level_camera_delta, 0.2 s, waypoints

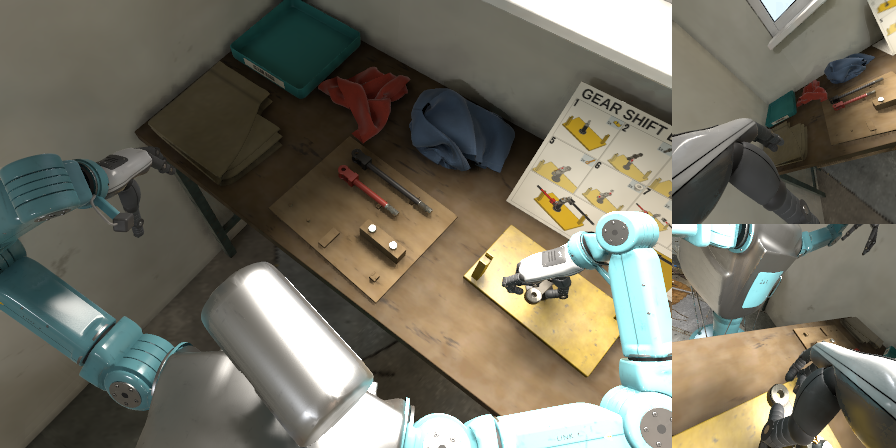R 325 910 299, 8 98 -19, -98 12 18, 23, tips 17 20 106, 17 73 108, 6 43 71. L -334 671 395, 0 100 0, -24 0 -97, 96, tips 15 12 123, 21 -106 124, 4 -106 125. Base. Camera 1830, -5 89 45, 100 5 0

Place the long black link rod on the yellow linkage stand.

R500500500500500500499t500500500i500501500m500500503 B500500500
